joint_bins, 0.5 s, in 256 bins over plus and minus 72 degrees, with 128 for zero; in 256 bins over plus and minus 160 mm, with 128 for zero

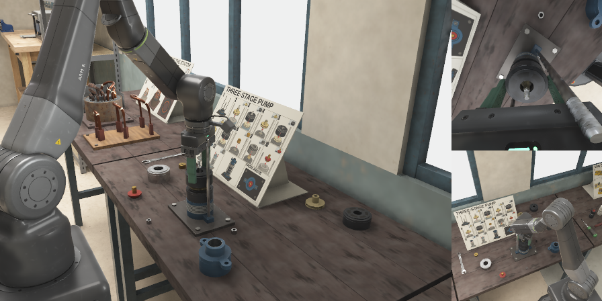R joints -26 38 96 1 46 79, 493 154 133, 0 0 -100, -80 -60 1, 73. Torso joints 472. Base. Camera 32 -769 606, 47 80 -37, 86 -51 0

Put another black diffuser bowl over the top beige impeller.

128 130 128 128 125 128 145 128 128 128 128
